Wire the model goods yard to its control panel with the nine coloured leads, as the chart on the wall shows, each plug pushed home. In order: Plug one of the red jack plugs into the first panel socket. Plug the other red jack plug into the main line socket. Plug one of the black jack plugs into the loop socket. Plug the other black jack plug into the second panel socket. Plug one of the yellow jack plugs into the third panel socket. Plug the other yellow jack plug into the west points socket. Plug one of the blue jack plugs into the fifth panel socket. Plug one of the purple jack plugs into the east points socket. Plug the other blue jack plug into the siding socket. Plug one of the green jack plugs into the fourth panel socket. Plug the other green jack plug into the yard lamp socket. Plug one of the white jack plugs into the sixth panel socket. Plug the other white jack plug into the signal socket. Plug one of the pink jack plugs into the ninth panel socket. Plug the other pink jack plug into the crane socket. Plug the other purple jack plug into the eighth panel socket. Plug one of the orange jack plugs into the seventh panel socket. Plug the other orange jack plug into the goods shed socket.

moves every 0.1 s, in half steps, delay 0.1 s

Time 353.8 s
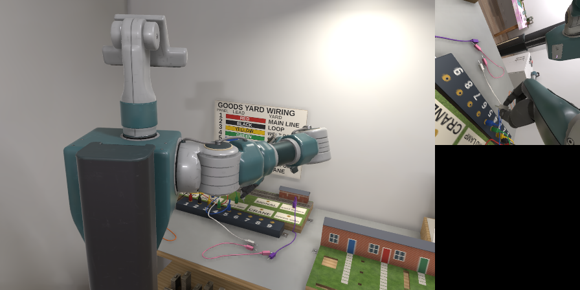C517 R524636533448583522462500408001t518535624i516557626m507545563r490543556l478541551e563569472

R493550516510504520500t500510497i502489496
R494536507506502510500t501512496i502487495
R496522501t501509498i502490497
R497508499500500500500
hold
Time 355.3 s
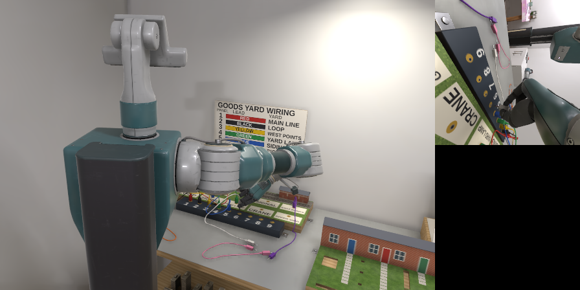C517 R523648538435569530459501409001t517535624i516557626m507545563r490543556l478541551e560579474

R499512496i502488496
R497508497
R497506497t501511497
Ri502489496
R496500495
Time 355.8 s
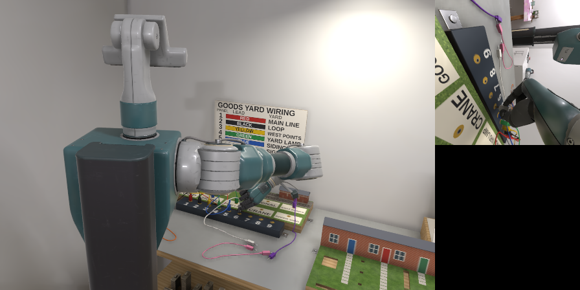C517 R523651537434569531459502409001t516534625i516556626m507545563r490543556l478541551e560581473

R497500497
R502502499
R500502500
R497502499
hold
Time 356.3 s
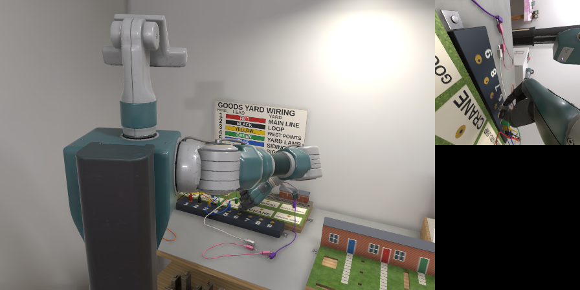C517 R523652537434569531459502409001t516535625i516557626m507545563r490543556l478541551e560581474

R497500497t502512496i502488496
R497500497t502514496i502486495
Rt502516495i503484494
Rt503520493i504480492
R497506499t503522491i504477490
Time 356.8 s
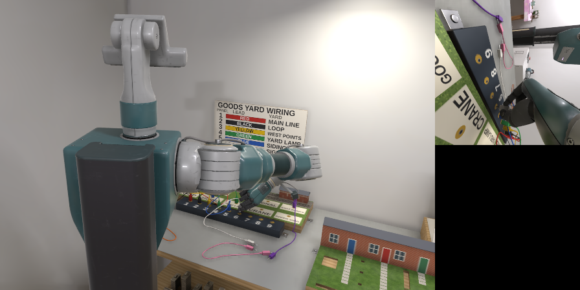C517 R523652537434569531459502409000t516535625i517557626m507545563r490543556l478541551e559581474

R500512500t503523491i501475488
R501516502t505522491i497475487
R499516503t508522491i502475488
R497518499t508523490i504477489
R499520496
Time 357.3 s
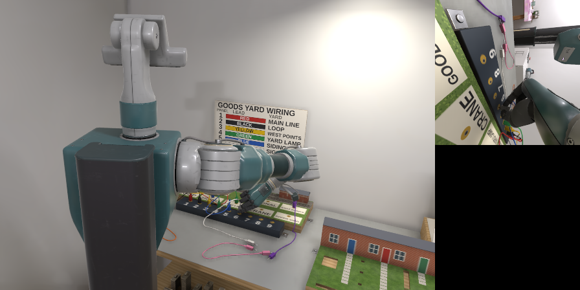C517 R524654538434568531460502409000t514535624i516556626m507545563r490543556l478541551e558583475

hold
Rt504523491i503476489
hold
R499516498
hold
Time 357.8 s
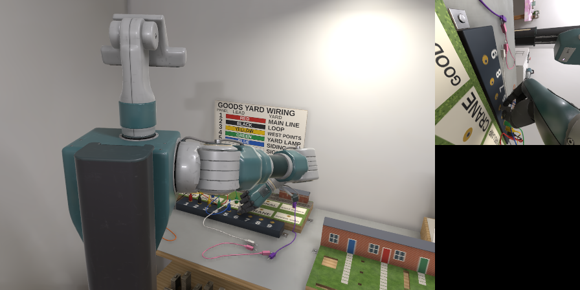C517 R524654537434568531459502409000t511536624i516556625m507545563r490543556l478541551e558584475

hold
R497506499t506517494i503481492
R496500500499500496500t502506498i501494498
R494496500496498489500t500499500i500501500
R492494501491496478500i500501500
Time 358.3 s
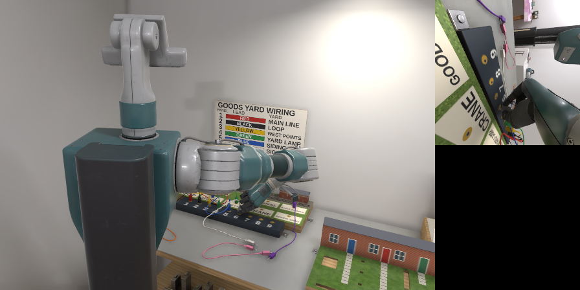C517 R524654538435570530460502408001t511535624i516557626m507545563r490543556l478541551e558583475

R489490500488494470500t500498500i500501500
R487488501484492465500t500498500i500502500e475468529
R487486501483490464500t500495500i499506500m500500502r500499501l500499501e467468537
R488486503486492465500t502493500i499508499m500500504r500499502l500499504e466472535
R490490502488492468500t503495501m500499504r500498506l500499503
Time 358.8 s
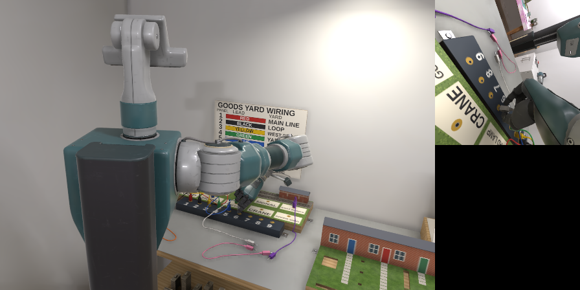C517 R522653538456588516467501406008t510531624i515562626m507545564r490542556l478541552e554576481

R492492501489494472500t504498501i500503500m500497505r500499504l501499506
R496494500493496483500m500498505
Rm500500503r500498503l501499504
Rm500500502r500498503l500500502
Rm499500502r500499503
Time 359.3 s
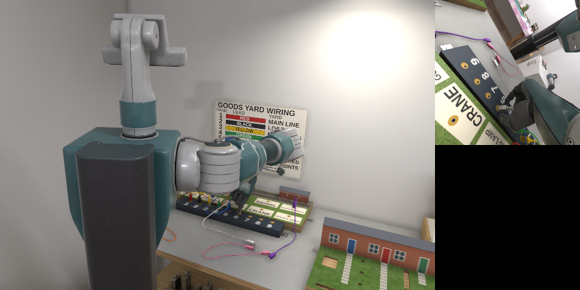C517 R522652538471595509470500405013t514527625i515567626m507543571r490540563l479539559e548572486

Rt501504500i500497500m499501504r500501503l500500501
Rt500506500i500495500
Rt500506500i500494500m500501502
Rt500506500i500494500
Rt500506500i500494500
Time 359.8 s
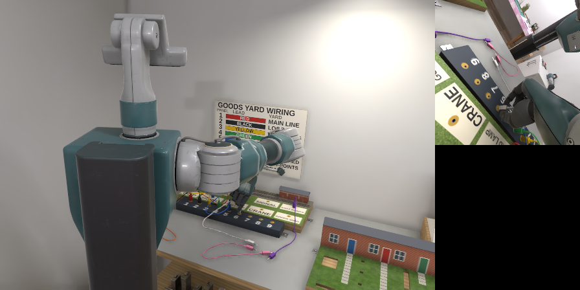C517 R522652538470595509470500405005t515533625i515562626m506543574r490540566l479539560e548572486

Rt500504500i501494500
Rt500502499
Rt501511496i502489496m500500499r500500499l500500499
Rt502520493i503481493m500500497r500500497l500500497
Rt502526491i504476490l501500497
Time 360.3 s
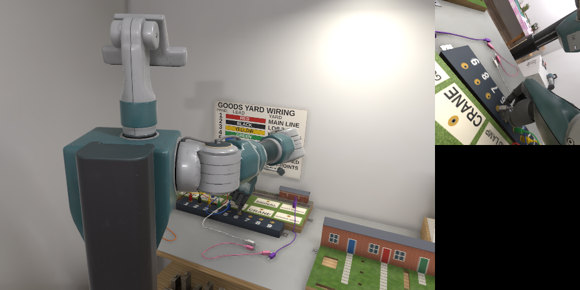C517 R522652538470595509470500405000t515535625i516557626m506543574r490540566l479539559e548572486

Ri504477490m500500497r500500497
Rm500500497r500500497l501501497
Rm500500497
R497500497t503524490m500500497r500500497l500500498
Rm500500497r500500497l500500498
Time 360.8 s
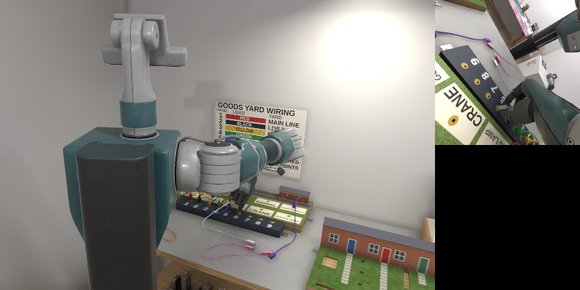C517 R522652538470595509470500405000t514537625i518557626m506544569r491540561l479540555e548572486

hold
Rm500500497r499501497l500501498
Rt503525490i502476489m500500497l500501498
R497504499
R497508499t504526489i503475488m500501498r500501499l500501499
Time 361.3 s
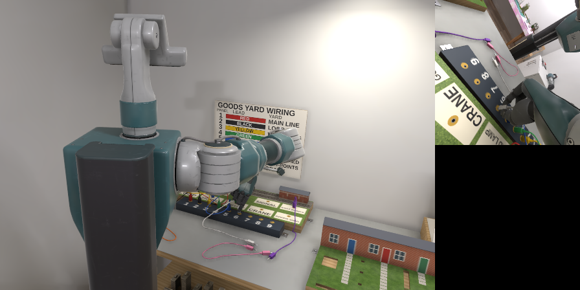C517 R522652538470595509470500405000t514537625i518557626m506544564r490541557l479541552e548572486

R497514499
R497518499
R497520499r500502499
R497520499
hold
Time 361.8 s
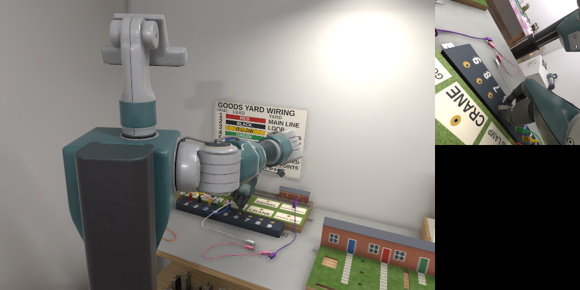C517 R522653538470595509470500405000t513537625i516557626m506545563r490543556l478542551e547574486

R495516498
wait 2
R495508498t502513496i502487496
R495500498t500499500i500499500
Ri500501500
Rt500499500i500501500
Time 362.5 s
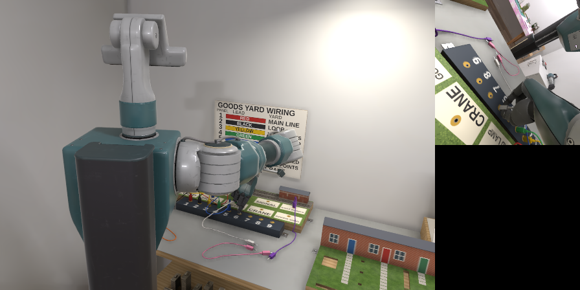C517 R522653538470595509470500405001t513536625i516558626m506545563r490543556l478542551e547574486

Rt500498500i500501500
R497498497t500498500i500502500
Rt501492500i499508499m500498503r500498504l500498502
Ri499508499m500497505l501497503
Rt501495499i499505499m500499507r500498507l501498505
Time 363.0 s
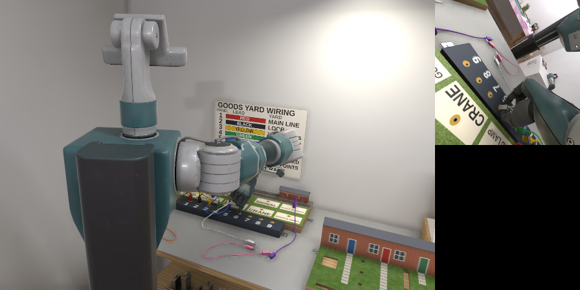C517 R522654539470595509470500405006t513532625i516562626m506544564r490543556l478541551e547574486

Rt501499500i500501500
Rt501500500m500500503
R501488497m500500502r500500502l500500502
R505476496m500500502r500500502
R511456489499502498500m500500502r500500502l500500502
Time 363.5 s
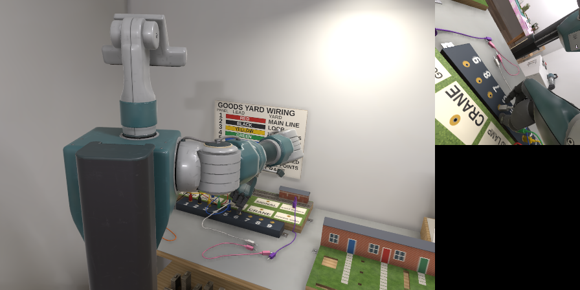C517 R522653539470595509470500405013t515527625i515567626m506542571r490541563l479539557e548573486

R515440483498502494500m500500502r500500502l500500502
R510436470496504484500m500501502
R499444460492508473500
R490460452485512463500
R485478452480514454500
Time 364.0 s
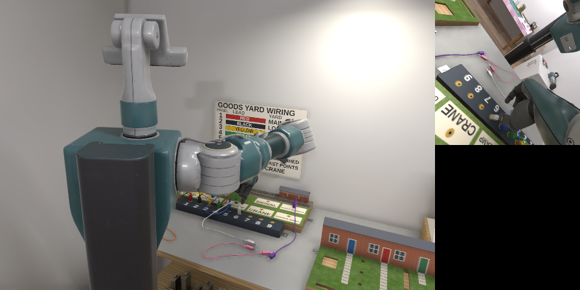C517 R525639533482598507467501406013t515527625i515567626m506543573r490541566l478539559e555563481

R484490453478516450500e477468518
R484496453477516451500e470476522
R484502453475516454500
R484508453475516454500
R485524452473516453500
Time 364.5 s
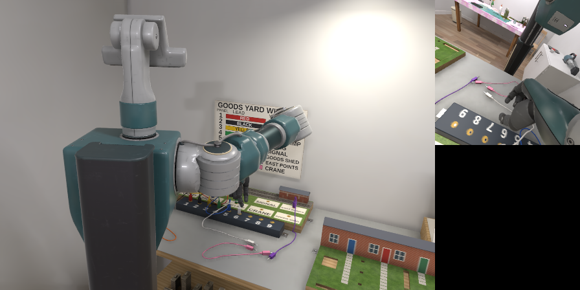C517 R523637520524596487454500411013t515527625i515567626m506543574r490541566l478539559e550556484

R484542455472516455500
R486558458474516461500
R490568463479512469500
R494556474487508479500e475560514
R497536486494504490500e489546504
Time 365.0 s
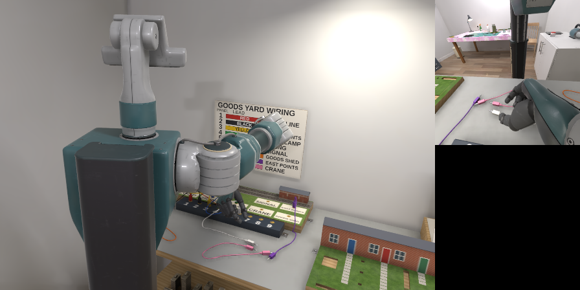C517 R521648508554575461442500419013t515527625i515567626m506543574r490541566l478539559e538565493

R498516494e494526502
R499506496
R497500497500500500500
hold
hold
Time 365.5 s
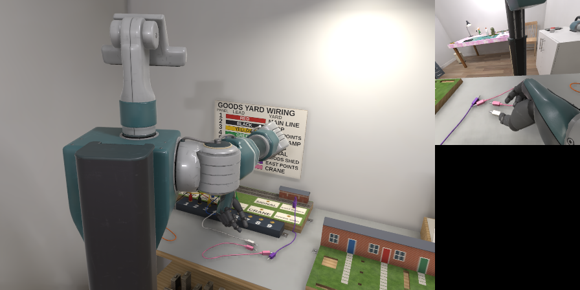C517 R521653506557571457440500420013t515527625i515567626m506543574r490541566l478539559e537571493

R504506494
R511516489500498500500
R520526479500496500500
R527532475502496499500
R523536476
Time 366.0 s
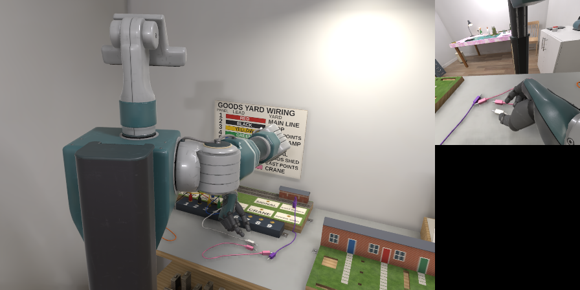C517 R525657503557571459442500419013t515527625i515567626m506543574r490541566l478539559e538573492

R513532484500498500500
R504522494
R499512498e499518498
Re501512497
hold
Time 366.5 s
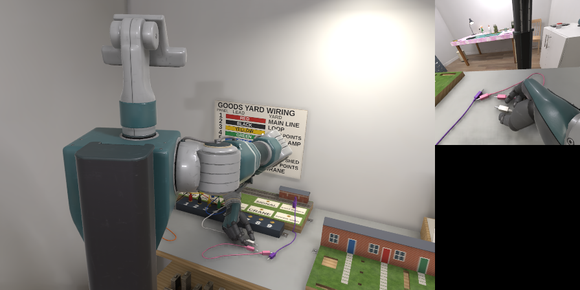C517 R527664501558571459443500418013t515527625i515567626m506543574r490541566l478539559e539577491

hold
hold
Rt500504500i500497500
Rt500506500i500495500
R497502499i500495500
Rt499506500i500494500
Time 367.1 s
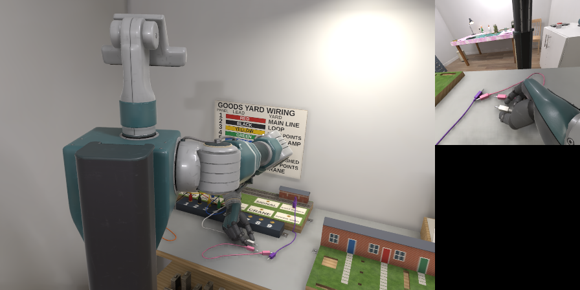C517 R528664501558571459443500418007t516531625i515563626m506543574r490541566l478539559e540577491

Rt499506500i501494500
Rt499506500i501494500
Ri501495500
Rt499509497i501491497r500500499l500500499
Rt500517493i503484493m500500497r500500497l501500497
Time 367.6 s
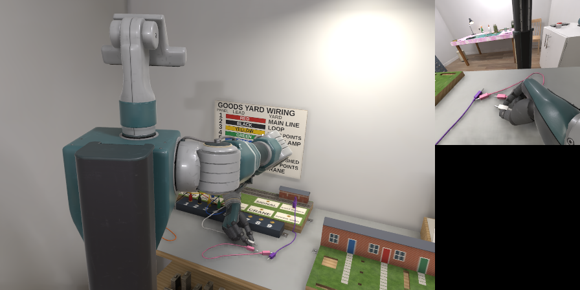C517 R527664501558571459443500418001t517535626i516558627m506543574r490541566l478539559e539578491

Rt501524490i504478490
R499500496i504480491m500500497r500500497l501501497
Ri504479491m500500497r500500497l501501497
Rt500519493i500481492m500500497
Rt501521492i495480491m500500497r500500497l500500498
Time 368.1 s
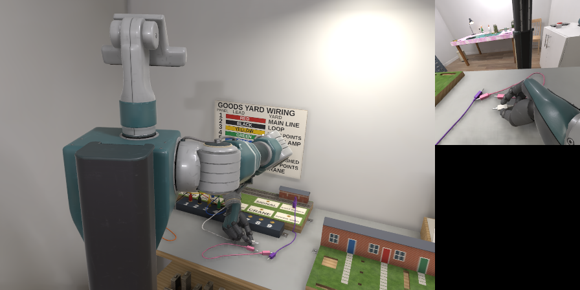C517 R528664501558571459443500418000t516537624i519557626m507543569r490541561l479540555e539578491

Rt502522491m500500498
Rt501517494i500483493m500500499r500500499
Rt500503498i488496497m500500503r500500502l500500502
Rt501491500i489507499m500500506r500500506l500499505
Rt501489500i497508499m500500506
